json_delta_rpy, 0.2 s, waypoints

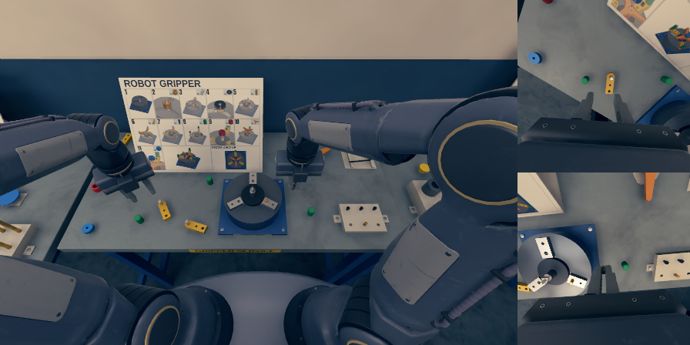R 386 -98 110, 0 -1 -100, -1 -100 1, 6. L 351 307 122, 0 0 -100, 51 -86 0, 38. Base. Head 0 54. Camera 45 1 646, 58 0 -81, 0 -100 0

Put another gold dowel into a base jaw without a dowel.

{"right": {"position": {"x": 16.1, "y": 51.6, "z": 5.4}, "rotation": {"roll": 0.3, "pitch": -0.2, "yaw": -0.7}, "grip": 0.00}, "left": {"position": {"x": -0.1, "y": -0.1, "z": -0.2}, "rotation": {"roll": -0.1, "pitch": 0.0, "yaw": -0.1}}}
